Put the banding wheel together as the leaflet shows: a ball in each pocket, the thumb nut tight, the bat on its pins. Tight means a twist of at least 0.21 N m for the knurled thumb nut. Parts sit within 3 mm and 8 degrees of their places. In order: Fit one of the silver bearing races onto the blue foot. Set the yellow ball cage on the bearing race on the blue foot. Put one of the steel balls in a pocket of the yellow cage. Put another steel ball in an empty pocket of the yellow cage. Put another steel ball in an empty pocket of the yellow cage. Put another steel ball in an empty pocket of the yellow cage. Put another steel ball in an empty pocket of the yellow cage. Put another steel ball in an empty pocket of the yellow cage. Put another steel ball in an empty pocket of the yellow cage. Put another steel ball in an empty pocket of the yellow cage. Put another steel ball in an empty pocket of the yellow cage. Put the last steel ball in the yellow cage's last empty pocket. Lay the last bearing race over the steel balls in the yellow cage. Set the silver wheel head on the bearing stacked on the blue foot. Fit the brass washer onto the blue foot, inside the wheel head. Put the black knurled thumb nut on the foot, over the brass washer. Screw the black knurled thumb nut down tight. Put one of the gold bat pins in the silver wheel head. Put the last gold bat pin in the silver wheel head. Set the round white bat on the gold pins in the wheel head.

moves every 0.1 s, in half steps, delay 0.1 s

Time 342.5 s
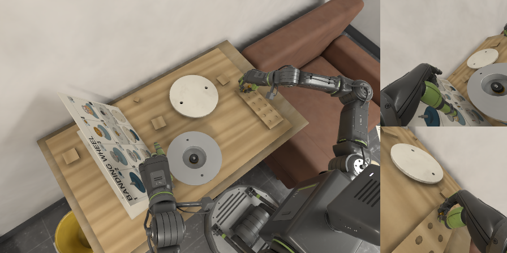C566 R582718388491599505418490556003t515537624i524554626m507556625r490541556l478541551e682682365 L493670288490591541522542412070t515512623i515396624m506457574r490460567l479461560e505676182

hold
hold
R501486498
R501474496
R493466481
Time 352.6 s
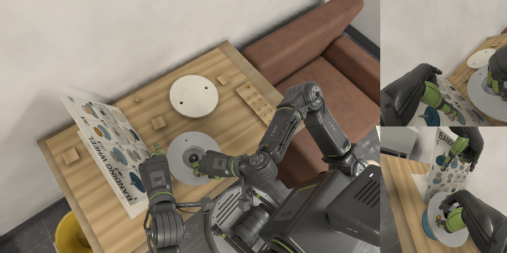C566 R529689285490599502405490528023t516527625i524565625m507566625r490540565l478539560e605650338 L493670288490591541522542412070t515512623i515396624m506457574r490460567l479461560e505675182

R516450523
R528448546t499498500i500502500m500502500
R545478577e557502551
R557514599e574522572
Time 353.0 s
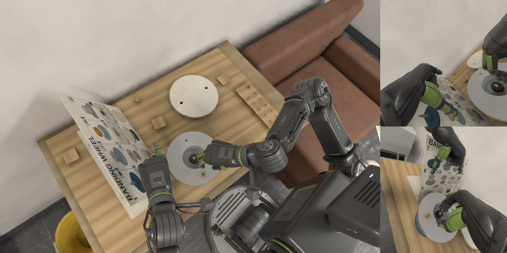C566 R535680295490599503405489528025t515527625i524567625m507567625r490540566l478539560e614648345 L493670288490591541522542412070t515512623i515396624m506457574r490460567l479461560e505675182

R560528606
R559530607502498500500
R558530605
R560530604
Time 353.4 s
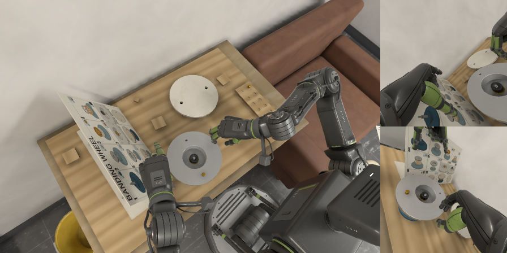C566 R549688321490599503404489527027t515526625i524567625m507568625r490540566l478539560e633658360 L493670288490591541522542412070t515512623i515396624m506457574r490460567l479461560e505675182

R560530606e599546540
R560530606e601544530
R560530606e598546520
R560528604e592546511
